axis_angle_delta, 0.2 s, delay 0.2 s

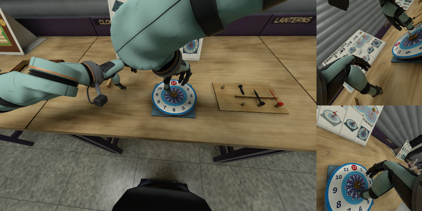R 509 -12 79, 0 0 -100, 68 -73 0, 44, tips 13 11 104, 20 67 105, 5 68 105. L 549 155 62, 36 -19 -91, -82 41 -41, 60, tips 13 -3 104, 18 -75 105, 4 -75 105. Base. Camera 272 11 328, 54 8 -84, 10 -99 -4

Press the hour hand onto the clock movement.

right position: 0.1 -0.9 0.0; rotation: -0.08 0.06 -1.00 1.0; gripper: 4.4; thumb: 0.0 0.0 0.0; index: 0.0 0.0 0.0; middle: 0.0 0.0 0.0
left position: 0.0 0.0 0.0; gripper: 6.0; thumb: 0.0 0.0 0.0; index: 0.1 0.0 0.0; middle: 0.0 0.1 0.0
base: 0.0 0.0 0.0
